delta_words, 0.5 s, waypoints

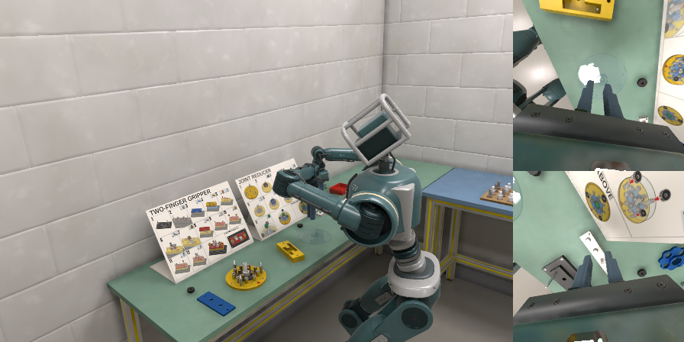R 272 748 1885, 1 100 0, -45 1 90, 24. L 195 742 1599, -1 100 0, -33 0 95, 19. Base. Camera 861, -2 31 95, 100 6 0

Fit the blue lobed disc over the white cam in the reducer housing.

R near 1 tipaway 0 L near 1 tipaway 0 B495475485
